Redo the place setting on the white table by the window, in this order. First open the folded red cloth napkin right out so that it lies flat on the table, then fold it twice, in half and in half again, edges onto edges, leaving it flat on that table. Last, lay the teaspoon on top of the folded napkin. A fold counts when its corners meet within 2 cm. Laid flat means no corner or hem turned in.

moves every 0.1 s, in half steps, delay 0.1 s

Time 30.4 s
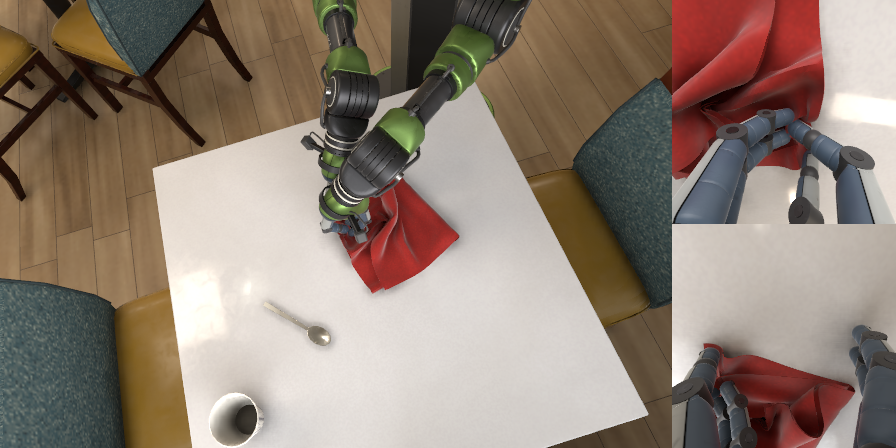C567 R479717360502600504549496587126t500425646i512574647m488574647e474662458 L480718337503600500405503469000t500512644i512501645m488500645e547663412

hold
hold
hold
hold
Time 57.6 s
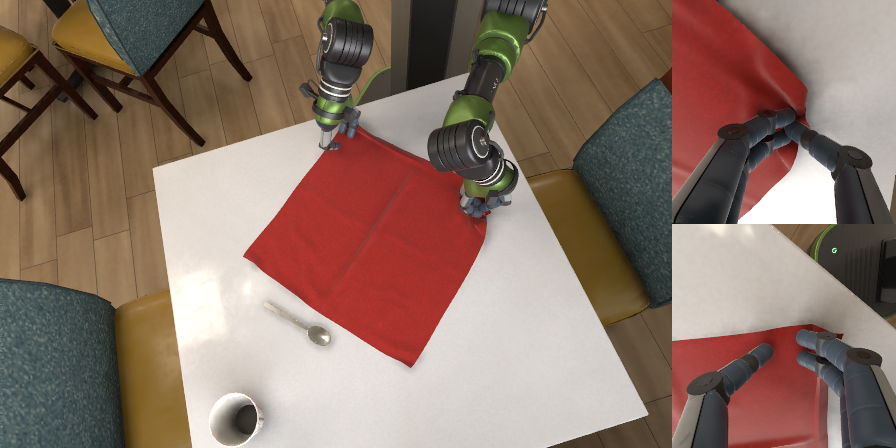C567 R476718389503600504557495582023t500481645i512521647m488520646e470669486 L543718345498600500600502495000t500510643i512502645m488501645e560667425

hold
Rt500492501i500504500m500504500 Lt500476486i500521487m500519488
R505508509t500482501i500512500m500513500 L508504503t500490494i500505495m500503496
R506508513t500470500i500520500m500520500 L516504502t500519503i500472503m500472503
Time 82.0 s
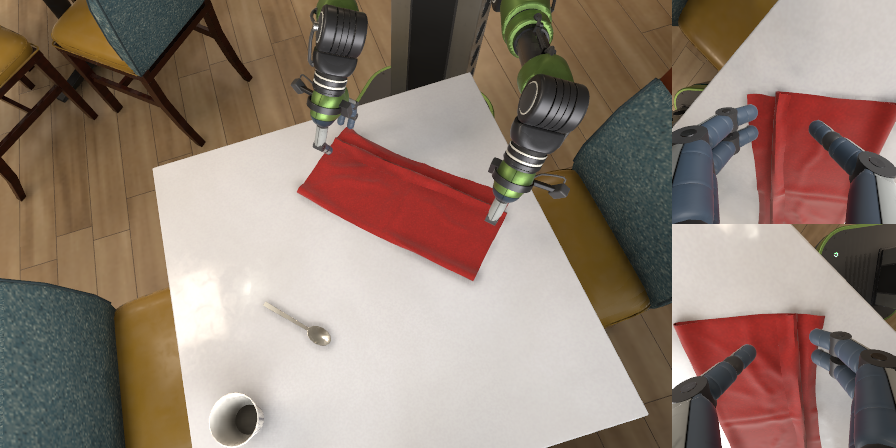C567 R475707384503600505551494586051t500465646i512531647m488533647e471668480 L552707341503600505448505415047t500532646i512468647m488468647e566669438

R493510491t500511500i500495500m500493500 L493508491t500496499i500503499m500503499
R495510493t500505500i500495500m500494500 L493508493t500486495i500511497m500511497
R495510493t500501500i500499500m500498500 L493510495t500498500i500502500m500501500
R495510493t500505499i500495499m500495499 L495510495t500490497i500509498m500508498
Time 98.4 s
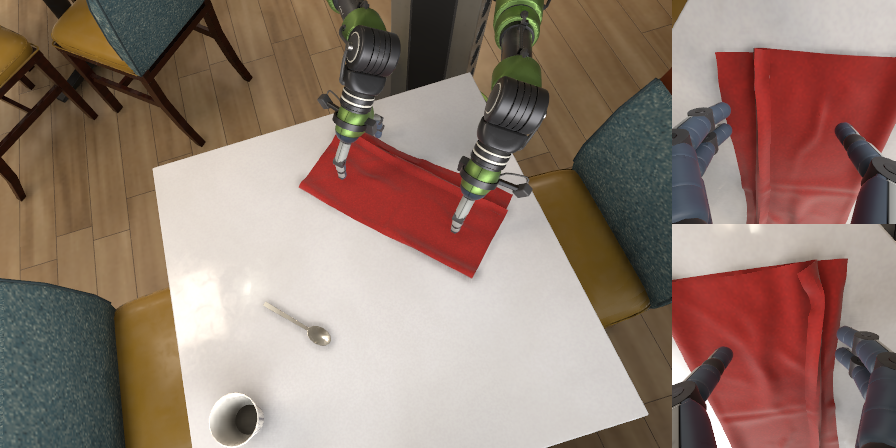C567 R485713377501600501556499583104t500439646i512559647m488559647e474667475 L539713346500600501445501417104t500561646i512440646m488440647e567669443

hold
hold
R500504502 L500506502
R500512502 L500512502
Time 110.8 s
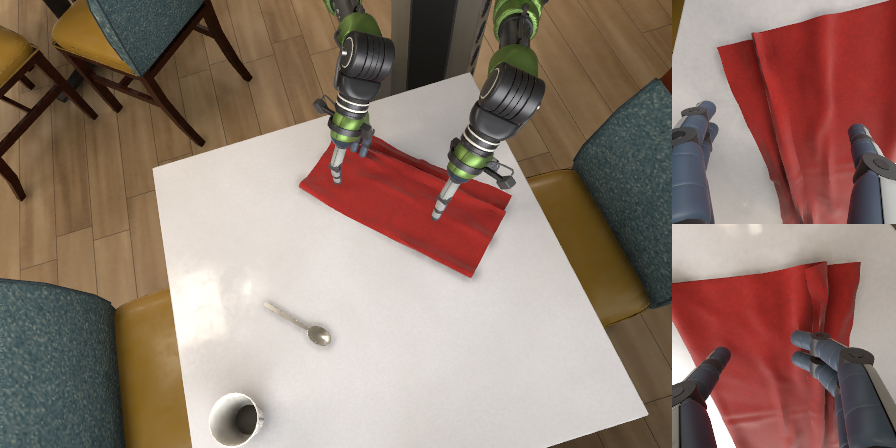C567 R483714375501600502556498583062t500437646i512515647m488515647e474667473 L535710352505600499421503439126t500575646i512426647m488426647e568668446

R496508499 L484494528503540494500
R498508500 L484494528503540494500
R500508502 L484492528503542496500
R500508502 L482494528503542494500
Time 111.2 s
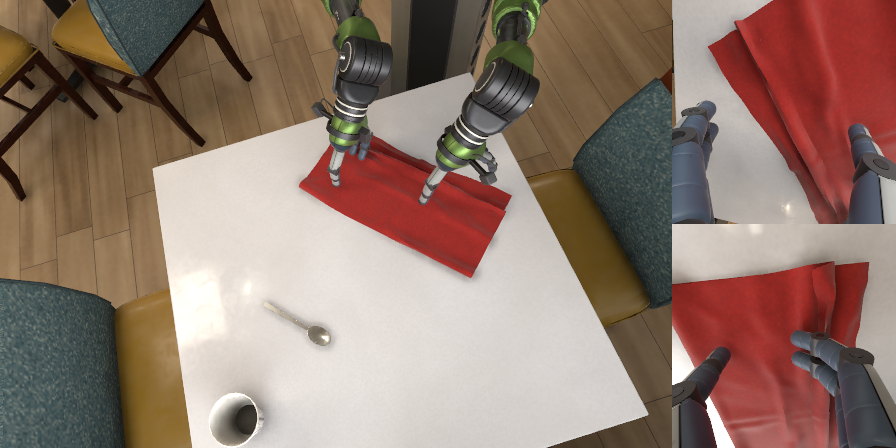C567 R482715375501600502556498583062t500437646i512515647m488515647e474667473 L533709357508600499409507460126t500575646i512426647m488426647e568668446

R500508502 L482494528503542494500
R500506502 L484494528503540494500
R500506502 L484492528505540495500
R500506502 L484492528505540495500
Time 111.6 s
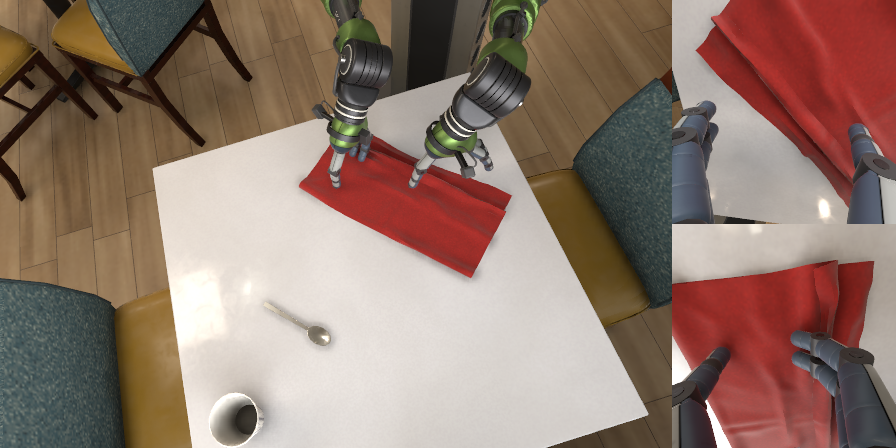C567 R482717375501600502556498583062t500437646i512515647m488515647e474667473 L530708362511599498402511484126t500575646i512426647m488426647e569668445

R500506502 L484494528505540495500
R500506502 L484494528505540495500
R502506502 L484494526505538495500
L489496519505528495500
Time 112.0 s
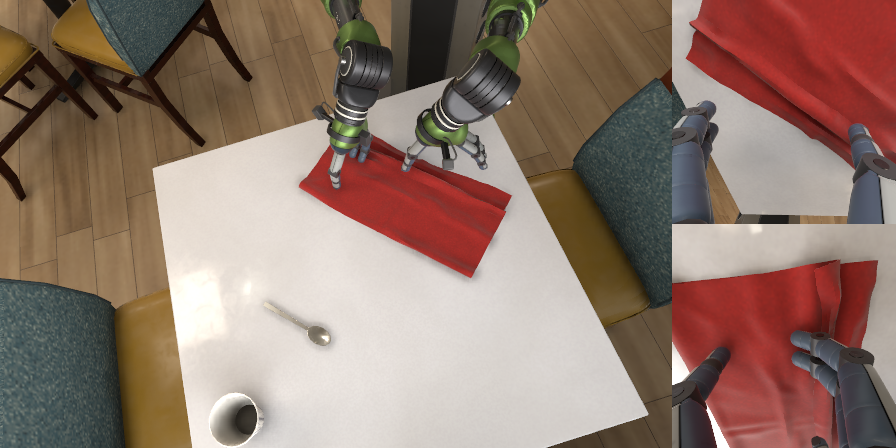C567 R482718375501600502556498583062t500436646i512515647m488515646e474667473 L527707366515599498401515509126t500575646i512426647m488426647e568669444

R500506502 L495498509
hold
L500498500500500500500
hold
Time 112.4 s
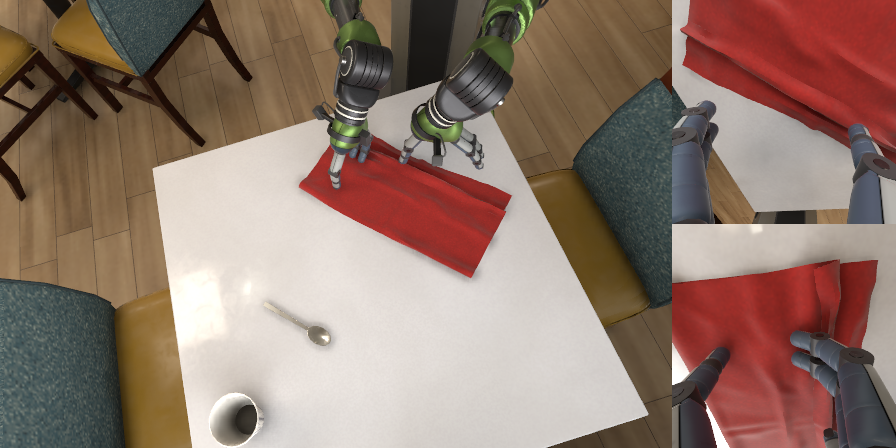C567 R482718375501600501556498583061t500436646i512515646m488514646e474667473 L526707367516599498403516516126t500575646i512426647m488426647e568669443

Ri500511500m500510500
Ri500517502m500516502
Ri500523504m500523504
R501506504502500498500i500523503m500523503
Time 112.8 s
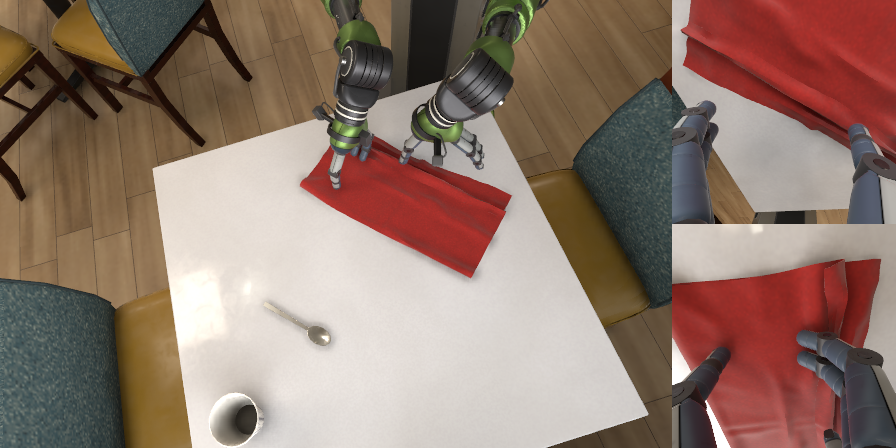C567 R482718374501600501556499583069t500437646i512523647m488522647e474667473 L526707367516599498402516515126t500575646i512426647m488426647e568669443

Ri500523502m500523502
Ri500524500m500524500
Ri500524498m500524498
Ri500520498m500520498
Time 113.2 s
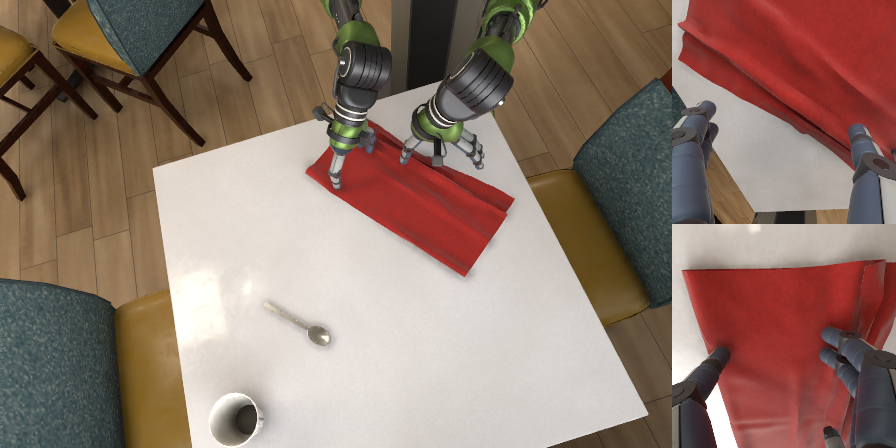C567 R482718374502600502556497583097t500437646i512553649m488550649e474667472 L526707367516599498402516515126t500575646i512426647m488426647e568669443

Ri500515498m500517498
hold
Rm500505499
hold
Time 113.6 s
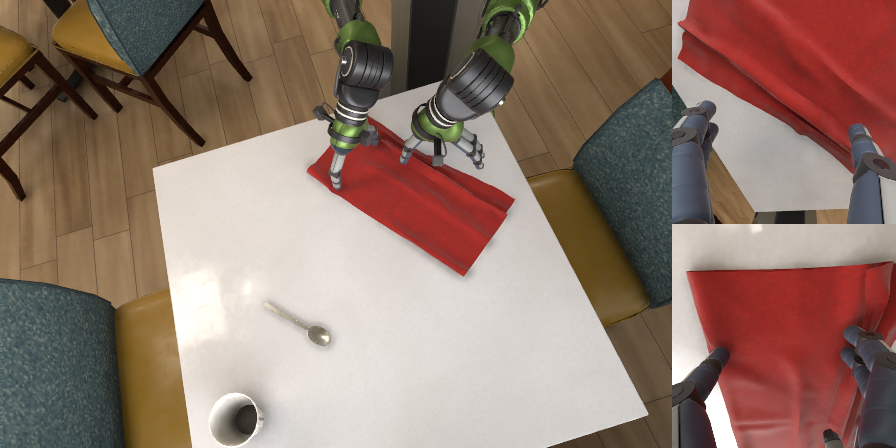C567 R483718375501600501556499583114t500436645i512567647m488566647e474667473 L526707367516599498402516515126t500575646i512426647m488426647e568669443

hold
R499488504
R499476504
R500474502
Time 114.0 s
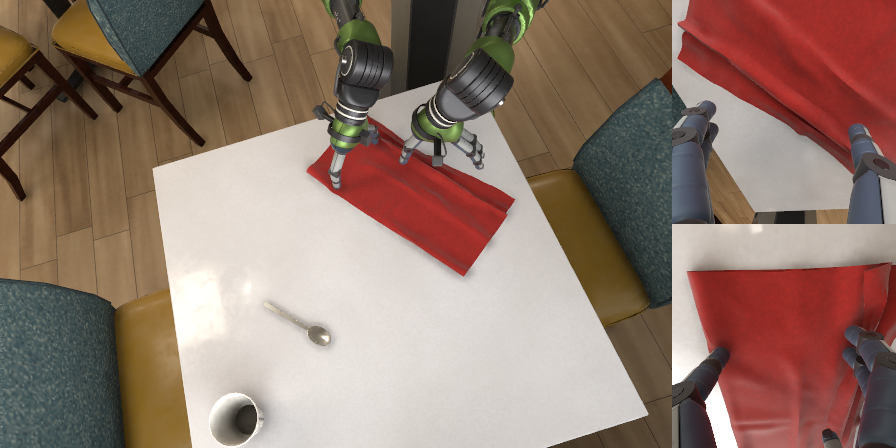C567 R482716375501600502556498583114t500436646i512567647m488567647e474667473 L526707367516599498402516515126t500575646i512426647m488426647e568669443

hold
hold
hold
hold
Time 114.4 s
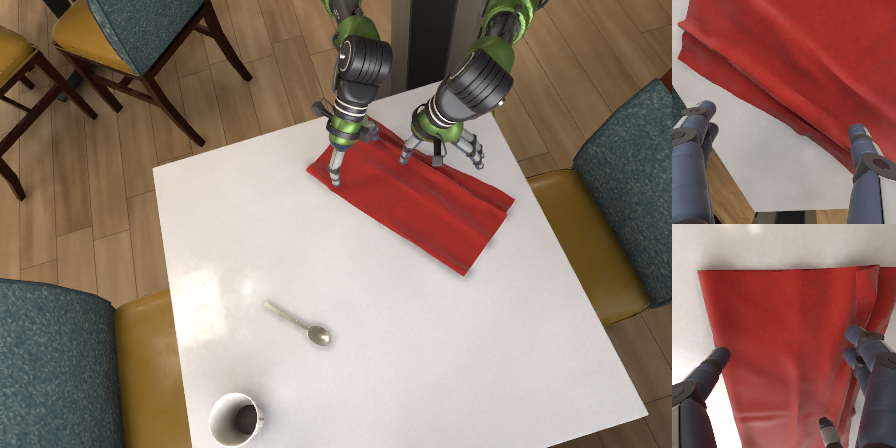C567 R482714375501600502556497583114t500436646i512567647m488567647e474667472 L526707367516599498402516515126t500575646i512426647m488426647e568669443

Ri500494500m500492500
Ri500482503m500481503
Ri500476503m500476503
Ri500476502m500476501
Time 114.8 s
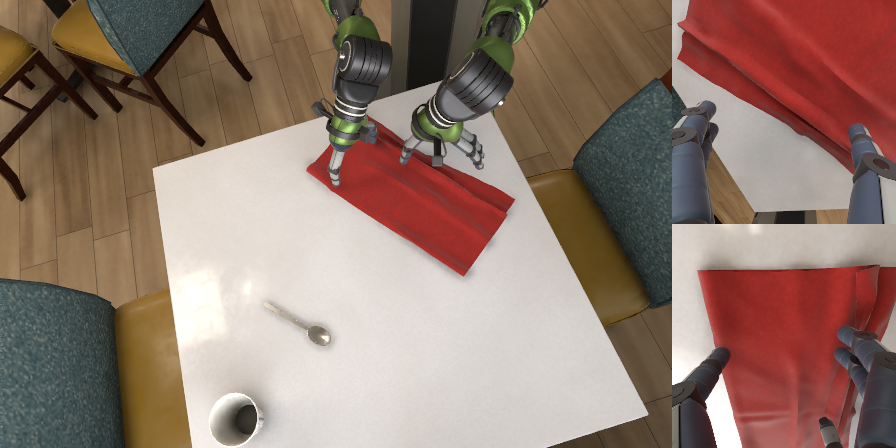C567 R482715375501600502556497583098t500436646i512552649m488551649e474667472 L526707367516599498402516515126t500575646i512426647m488426647e568669443

Ri500476500m500476499
Ri500477498m500478498
Ri500478497m500481498
Ri500484497m500485498
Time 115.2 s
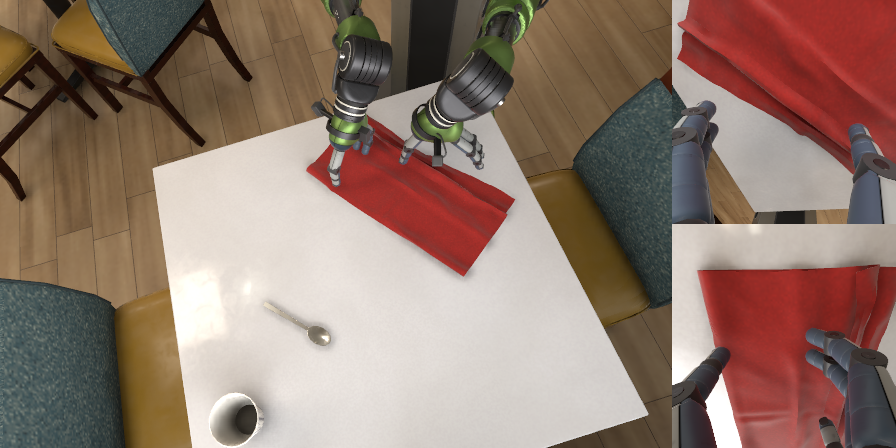C567 R482715375501600502556497583073t500436646i512527649m488526648e474667472 L526707367516599498402516515126t500575646i512426647m488426647e568669443

Ri500491498m500491499
hold
hold
hold
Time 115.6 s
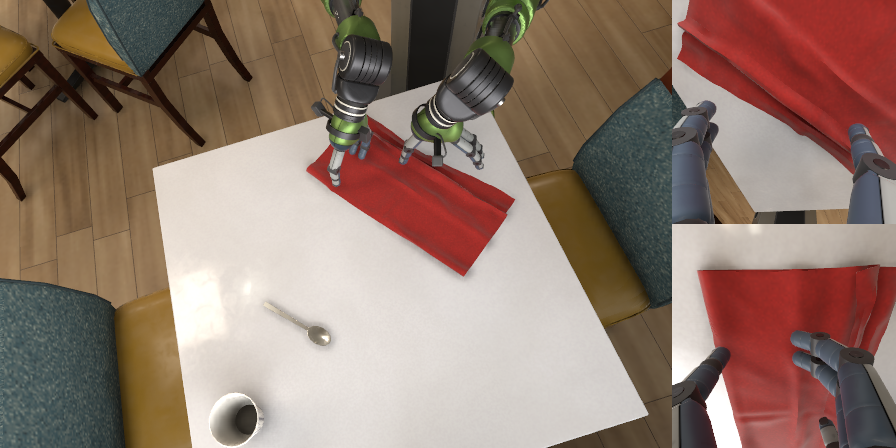C567 R482715375501600502556497583062t500436646i512515647m488515647e474667472 L526707367516599498402516515126t500575646i512426647m488426647e568669443

R513500522500504498500
R525500540502508498500
R532500551502510498500
R530502546502508498500
